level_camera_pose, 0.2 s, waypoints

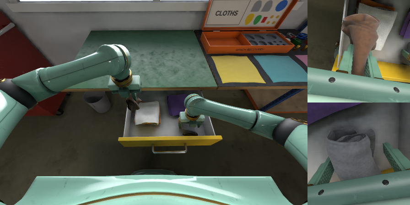R 200 600 230, 13 99 -7, 99 -13 0, 92. L -99 408 284, 6 100 5, 100 -6 0, 20. Base. Head 0 57. Camera 1279, 0 84 54, 100 0 0
R550650307513599493599487500092 L475602321506600505600494500020 B500500500 E500500

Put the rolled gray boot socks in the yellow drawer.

R550649308512599493599488500092 L475602321506600505600494500016 E501500
